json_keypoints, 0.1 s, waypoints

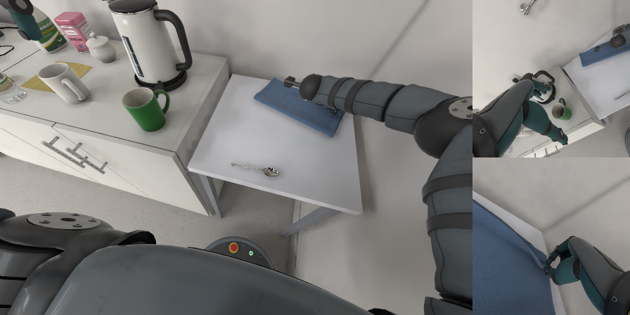R 623 -191 30, 11 -45 -89, 79 -51 35, 0, tips 18 40 123, 20 56 124, 7 45 64, -10 43 56, -22 42 51. L 313 275 357, 0 0 -100, -100 0 0, 96, tips 15 12 123, 21 -106 124, 4 -106 125, -13 -107 122, -28 -104 102. Camera 119 20 433, 50 14 -86, 27 -96 0
{"right": {"points": [609.7, -137.3, 136.9, 615.2, -186.0, 26.9, 630.9, -196.2, 34.0], "thumb": [17.6, 39.9, 122.8], "index": [19.6, 55.6, 124.3], "middle": [6.7, 45.0, 63.5], "ring": [-10.2, 43.0, 56.3], "little": [-21.9, 41.8, 51.1]}, "left": {"points": [313.1, 275.3, 477.0, 254.9, 275.0, 357.1, 370.9, 275.0, 356.9], "thumb": [15.0, 12.0, 123.1], "index": [21.1, -105.6, 124.2], "middle": [4.0, -106.2, 125.3], "ring": [-12.6, -106.9, 121.5], "little": [-28.2, -104.4, 102.2]}}

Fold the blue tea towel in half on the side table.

{"right": {"points": [609.9, -137.0, 136.8, 615.2, -185.9, 26.9, 630.8, -196.2, 34.0], "thumb": [15.4, 32.4, 123.3], "index": [16.4, 61.3, 124.3], "middle": [6.7, 43.5, 71.1], "ring": [-10.2, 40.9, 63.4], "little": [-20.9, 39.8, 56.1]}, "left": {"points": [313.3, 274.9, 477.5, 255.2, 274.7, 357.6, 371.2, 274.7, 357.5]}}
